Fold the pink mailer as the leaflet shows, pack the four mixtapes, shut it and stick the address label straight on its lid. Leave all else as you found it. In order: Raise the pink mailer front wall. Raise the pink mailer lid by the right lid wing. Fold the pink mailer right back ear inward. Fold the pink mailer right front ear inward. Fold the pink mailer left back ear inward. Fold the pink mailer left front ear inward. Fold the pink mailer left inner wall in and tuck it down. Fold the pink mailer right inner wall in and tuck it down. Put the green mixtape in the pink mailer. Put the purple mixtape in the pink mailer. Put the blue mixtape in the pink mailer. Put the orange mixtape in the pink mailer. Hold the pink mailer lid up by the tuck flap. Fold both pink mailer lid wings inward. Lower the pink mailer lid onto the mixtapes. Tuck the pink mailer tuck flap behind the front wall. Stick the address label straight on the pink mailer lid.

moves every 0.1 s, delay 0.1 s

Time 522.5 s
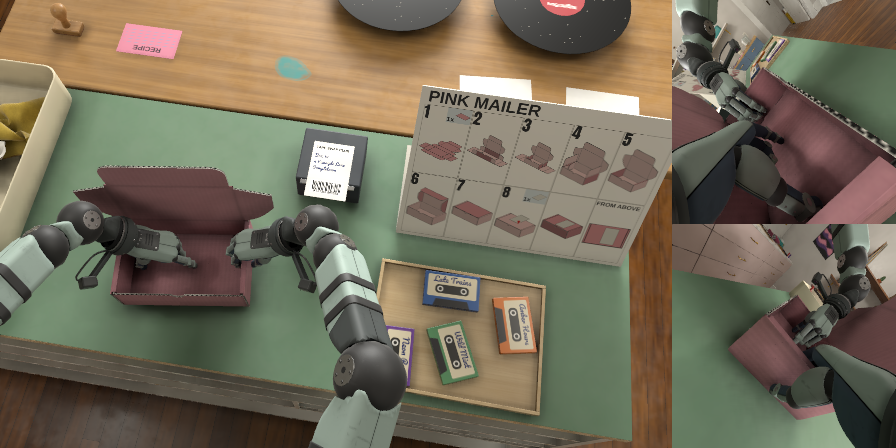C567 R467768342486599500401486506007t513537604i518555605m503558604r490556602e514696279 L429771342502600501400502500056t515509602i513417605m505463562r492467556e376695284

L497498496
Ri499499500 L498486495499500501500i501508502
Rt501512495i499496499m500498499 L500469492500500499500t498501501
Rt501510496r500497499 L503456487501500498500t497503501i500492499e488474490
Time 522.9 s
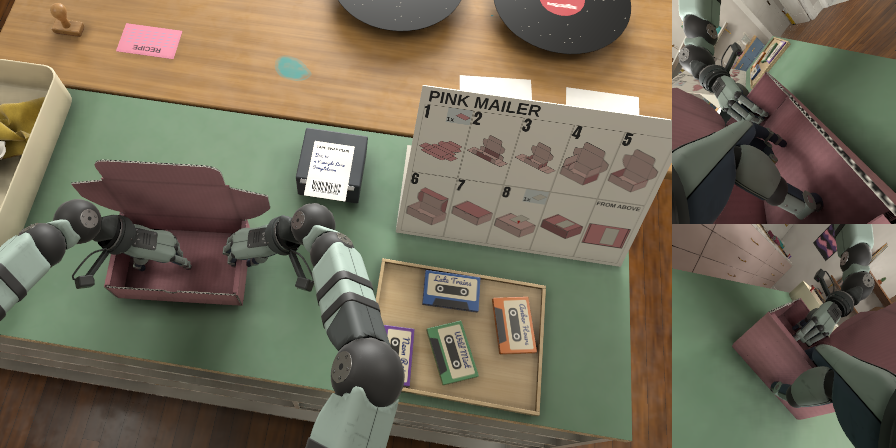C567 R465768343486599500401486506005t513540603i517558605m503558604r490556602e514696279 L428765341502600500400502500050t516507603i514425607m505463562r492467556e374689283

Rt500510496i500493498 L510458480500500497500i499488498
L520466476500499496500t498502500i499488497
L533476475500499496500
Ri500494499 L544485477500499496500i500497499
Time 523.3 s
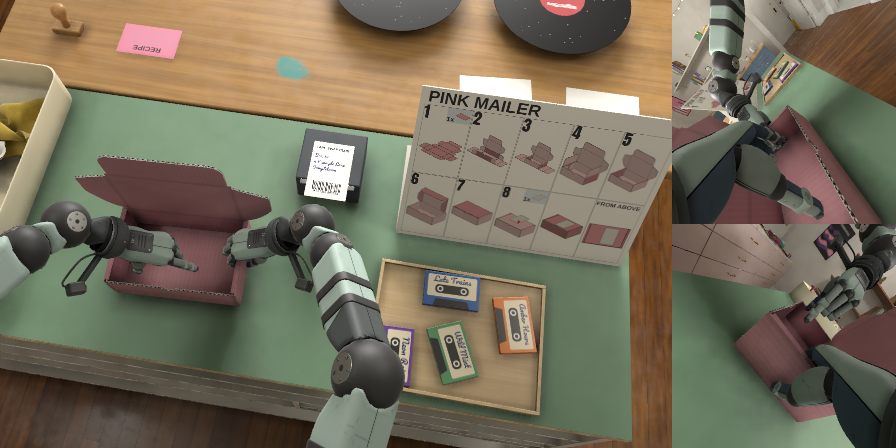C567 R465768342486599500401486506005t513539603i517557605m503557604r489556601e514696279 L437750332507600501400507499060t513510603i513412604m505463562r492467556e370679278

L550496484500499496500
L547505492500500497500
L535512497500500497500
L520514499500500498500
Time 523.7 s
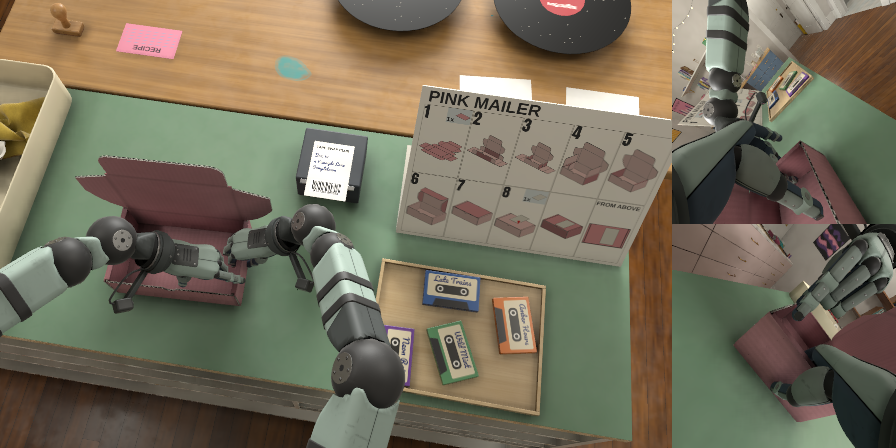C567 R465768342486599500401486506005t513539603i518557605m503557604r489556601e514696279 L456751328511599501401511498061t513511603i513411604m505463562r492467556e380681280

L509516499
L502515498
L499509499
hold
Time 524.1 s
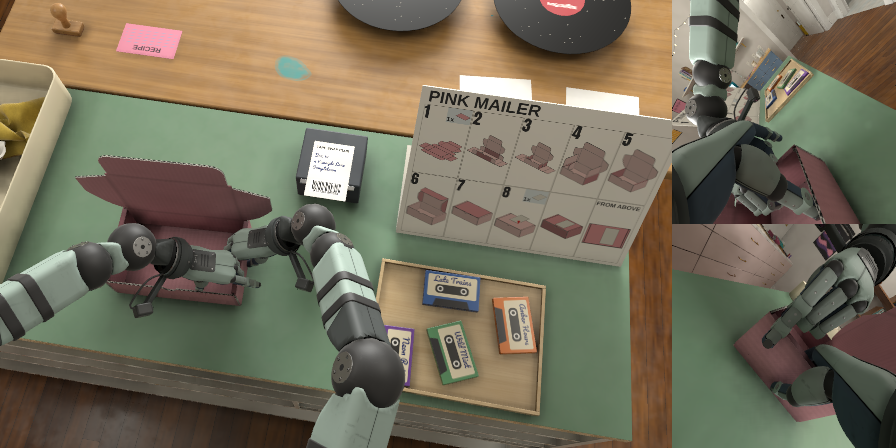C567 R465768342486599500401486506005t513539603i518557605m503557604r489556601e514696279 L458757328512599500401512498061t513511603i513411604m505463562r492467556e382685282

hold
L496500498500503500500
L493502498500505500500
L493504499500506500500
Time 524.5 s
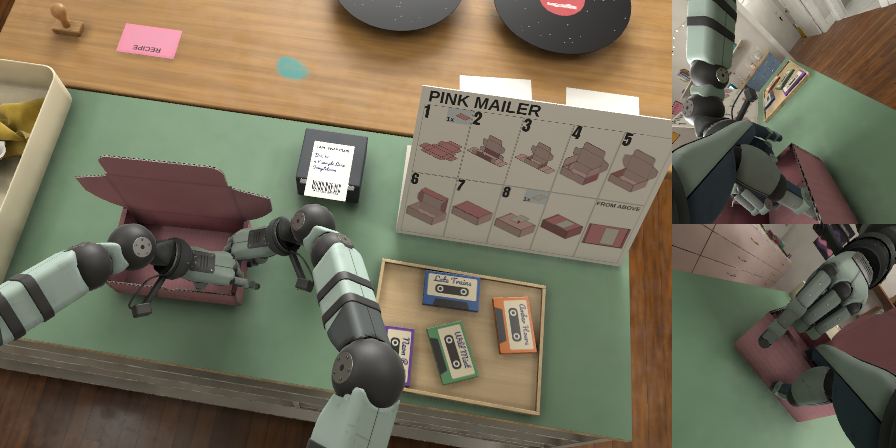C567 R465768342486599500401486506005t513539603i518557605m503557604r489556601e514696279 L457758328512599500401512502061t513511603i513411604m505463562r492467556e381685282

R499500498 L495506500500506500500
L497508500
R500501499 L499509499
L500507498
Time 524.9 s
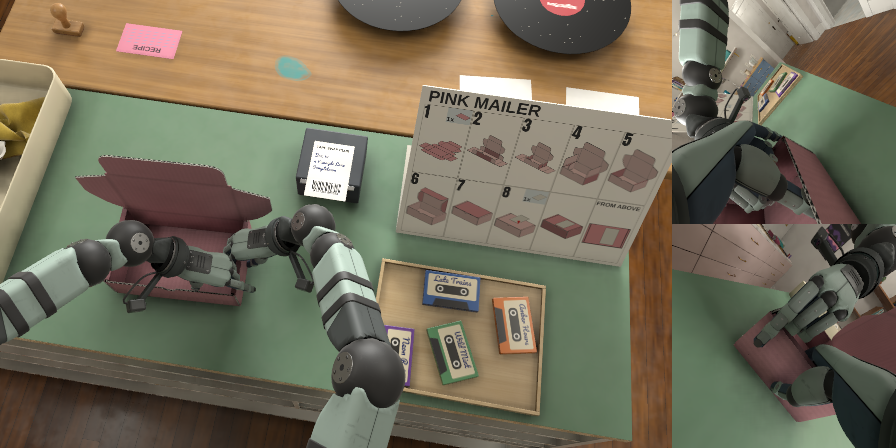C567 R465768342486599500401486506005t513539603i518557605m503557604r489556601e514696279 L456760328513599500401513507061t513511603i513411604m505463562r492467556e382688283

R499502499t499510496i500493498 L499509498500500500500
R499503499 L499512499
R500504499 L499514499
L499516498
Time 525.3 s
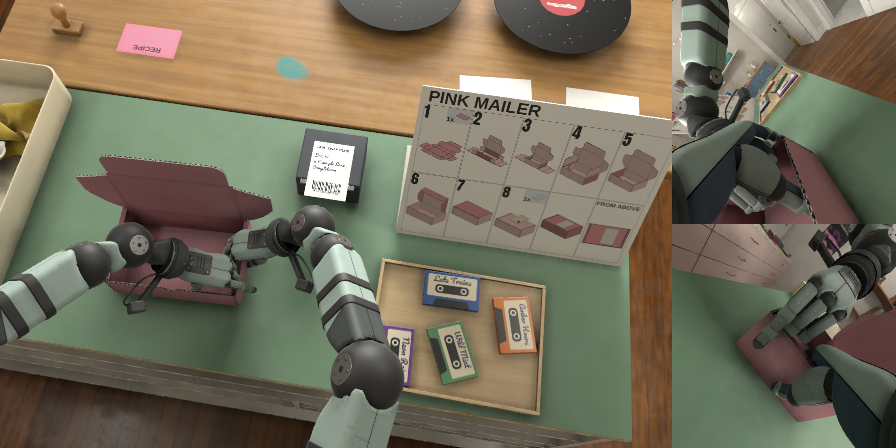C567 R465769342486599501401486506005t513539603i518557605m503557604r489556601e514697279 L456761328514599501401514508061t513511603i513411604m505463561r492467556e382689283

R499504499 L498517498m500500502
R499504499
hold
L498517498
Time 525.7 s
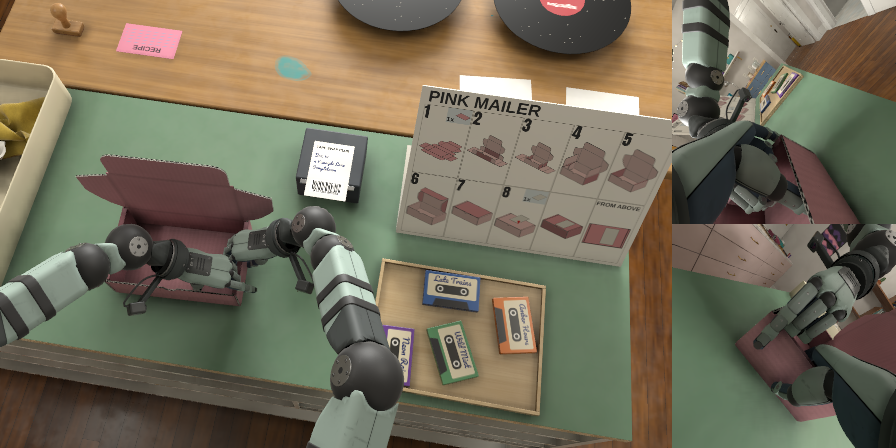C567 R465769342486599501401486506005t512540603i518557605m503557604r489556601e514697279 L456761328516599502402515508061t513511603i513411604m505463561r492467556e381689283

hold
Rt500507497i500495499r500499500 Lm500500503
Rt500502499i500498500m500499500
R499503499t500499500i500501500m500501500r500501500
R499502499
R499501500i500501500m500502500r500501500
R499499500t501500500i500501500r500502500
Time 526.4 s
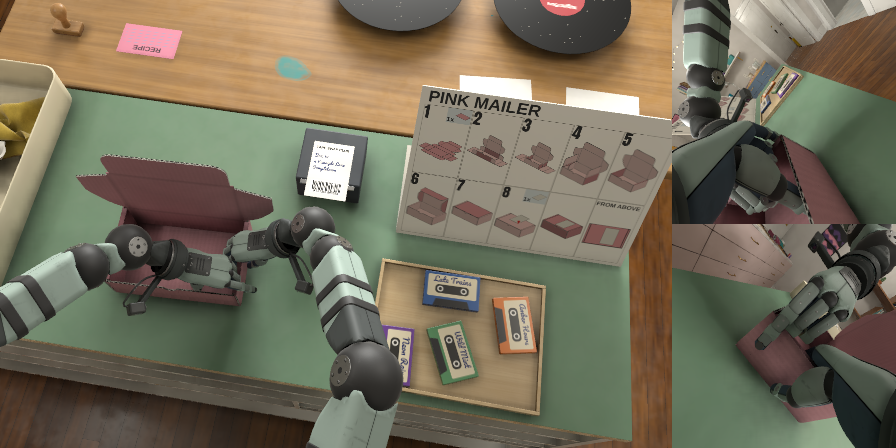C567 R465769342486599501401486506008t512537604i518558605m503558604r489557602e514697279 L456761328516599502402516508061t513511603i513411604m505463562r492467556e381690283

R500498500t500498500i500503500m500503500r500504500
R500498501t500491500i500506500m500506501r500506500 Lm500501503
Rt501485500i500505500
Rt501485500i500502500m500503501r500502500
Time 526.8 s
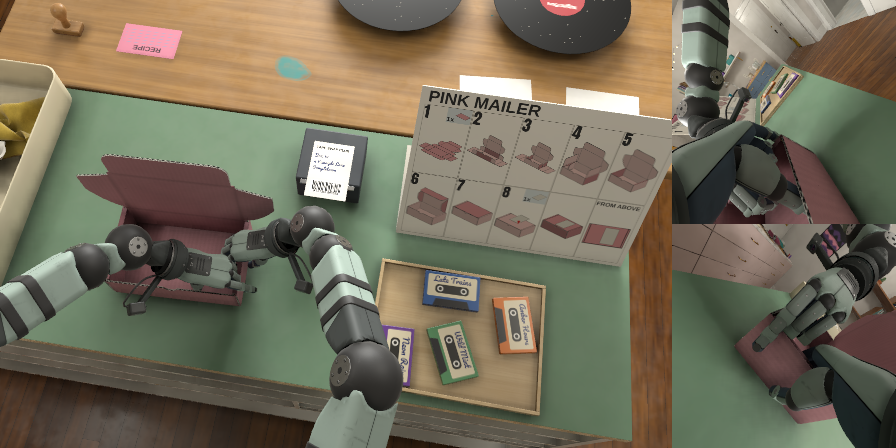C567 R465768342486599501401486506021t512530604i518563605m503564605r489563602e513697279 L456761328516599502402516508061t513511603i513411604m505464562r492467556e381690283

Ri500499500r500499500
Rt500496500i500498500m500499500r500498500
Rt500499501i500498500m500498500r500497500
Ri500497500m500497500 Lm500500502
Ri500497500m500497500r500498500
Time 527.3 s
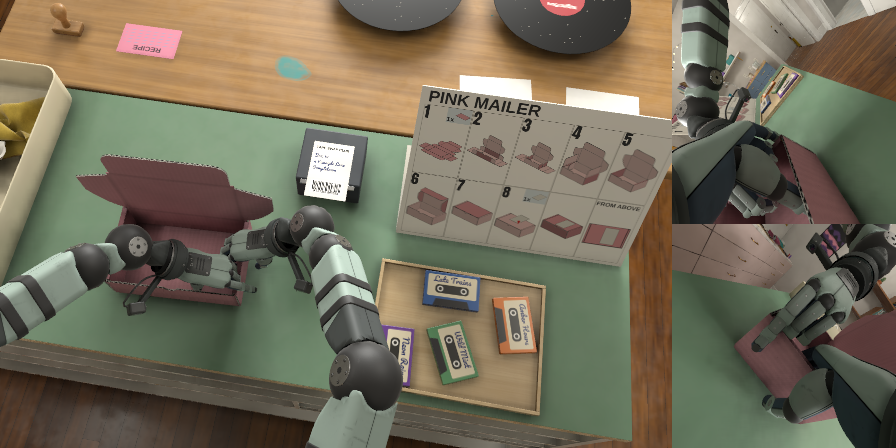C567 R465768342486599501401486506030t513520604i518562605m503563605r489561602e513697279 L456761328516599502402516508060t513511603i513411604m505464562r492467556e381690283

R502500501m500497500 Lm500499502
Rm500497500
R501501500
hold
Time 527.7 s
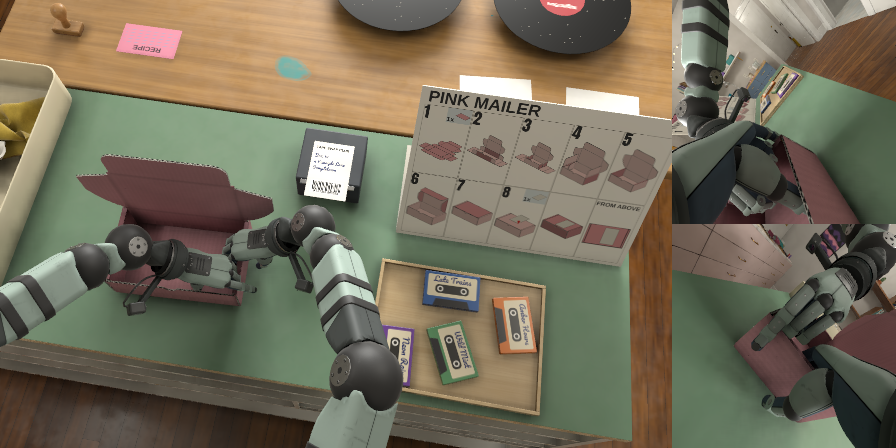C567 R465768342486599501401486506026t513520605i518559605m503560605r489560602e514697279 L456761328516599502402516508061t513511603i513411604m505463562r492467556e381690283

hold
hold
L498508498
L498499498
L499491498
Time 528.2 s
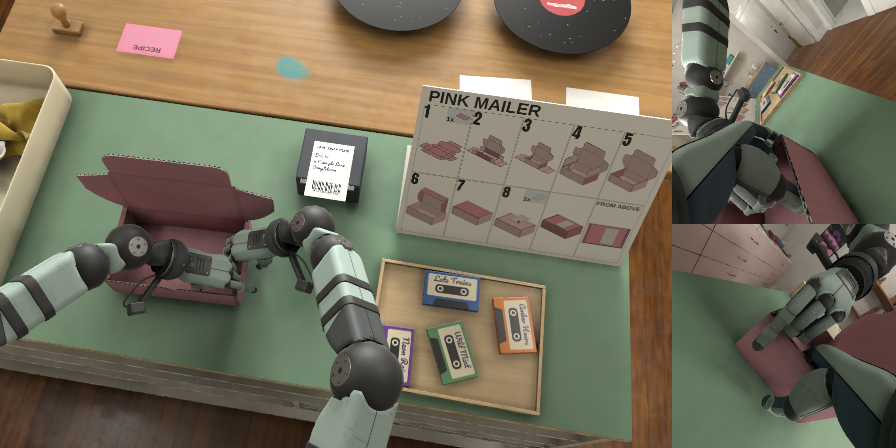C567 R465769342486599501401486506026t513520605i518559605m503559605r489560602e514697279 L456761328515599501401514508061t513511603i513411604m505463563r492467556e381689283

L499484498
L497479498m500500499
L495480499m500500498
L496488500
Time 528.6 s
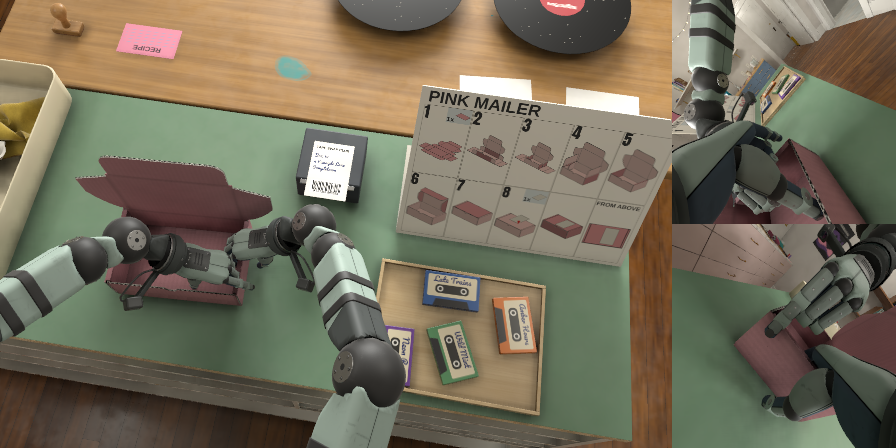C567 R465768342486599500401486506026t513520605i518559605m503559605r489560602e514696279 L455754328513599500401512508061t513511603i513411604m505463564r492467556e381684281

hold
L499499499
hold
Rt500498500i500501500m500502500r500501500 L498498498
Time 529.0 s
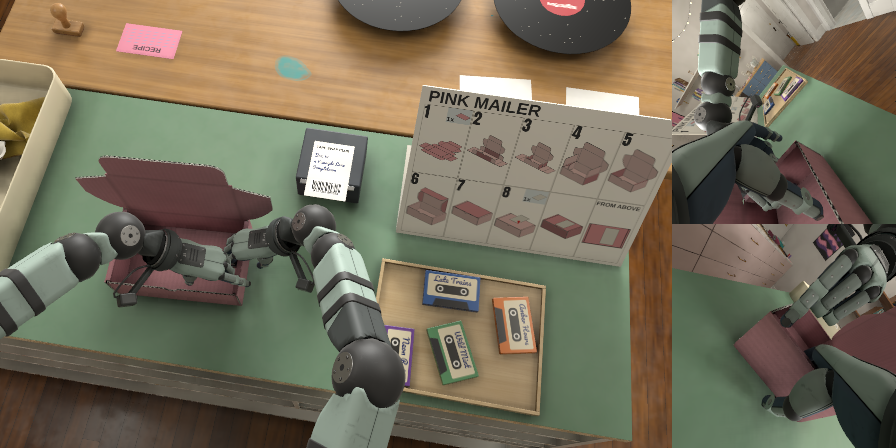C567 R465769342486599500401486506026t513520605i518559605m503559605r489560602e514696279 L455753328512599499401512507061t513511603i513411604m505463562r492467556e380683281

R500498499t500495500i500505500m500505500r500505500 L492493498500499499500
R500497499t500491500i500508500m500508500r500508500 L483486497500498499500
R499495499t500489500i500510500m500510500r500510500 L473482497500496499500
R498491498t500488500i500511500m500511500r500511500 L464481497500494498500e466489490
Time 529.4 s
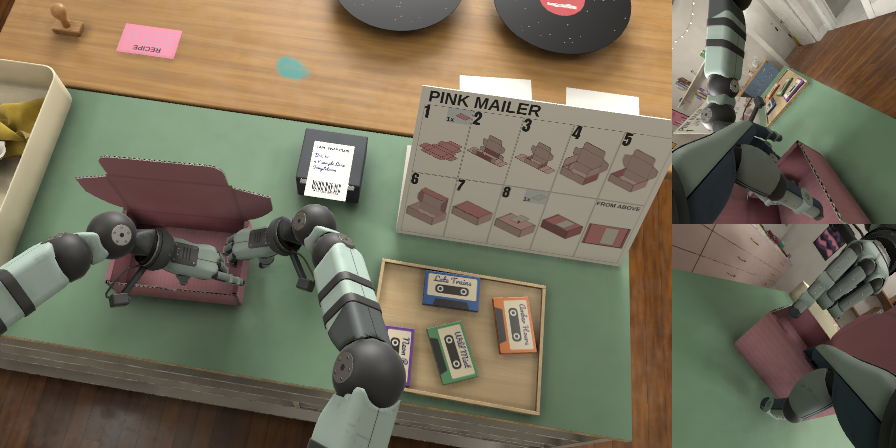C567 R466768342486599500401486506038t513514605i518565605m503565605r489565602e514696279 L450749328513599500401513505061t513511603i513411604m505463562r492467556e374679279

R498486498t500488500i500511500m500511500r500511500 L458484497500492498500e461490487
R498482499t500488499i500512500m500511500r500511500 L455488496500490499500e463491484
R498479499500501499500t500490499i500509500m500509500r500509500 L456491496500489499500
R499477498500502498500t500494500i500506500r500506500 L458492496500489499500
